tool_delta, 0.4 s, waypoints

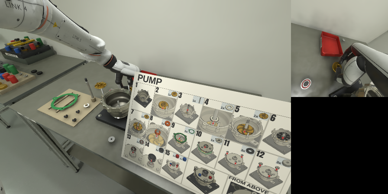R -100 426 595, 0 100 0, 91 0 41, 6, tips 25 47 155, 25 84 156, 9 64 89, -15 61 80, -31 59 72. Camera 1321, -3 63 78, 100 5 0

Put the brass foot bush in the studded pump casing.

R482487401500500500494t501504498i501495498m500501500r500500500l501500500
